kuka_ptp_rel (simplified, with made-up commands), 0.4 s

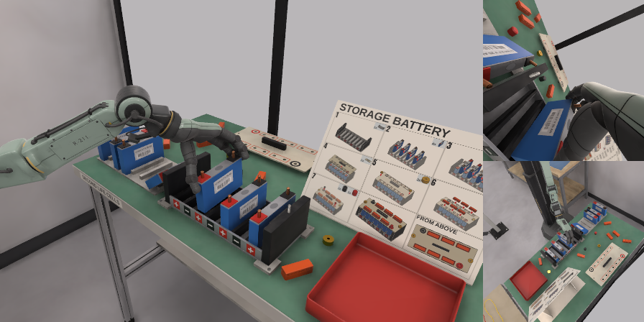R joints 38 16 99 4 -63 -47, 592 -402 981, 7 -54 -84, 100 -1 10, 115, tips 20 -25 141, 29 137 142, 6 137 144, -16 131 143. Torso joints 730. Base. Camera 49 -851 1414, 71 50 -49, 58 -81 2

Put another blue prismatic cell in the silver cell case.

PTP_REL {A1 0.07, A2 -0.96, A3 -0.37, A4 -0.31, A5 1.25, A6 -0.02}
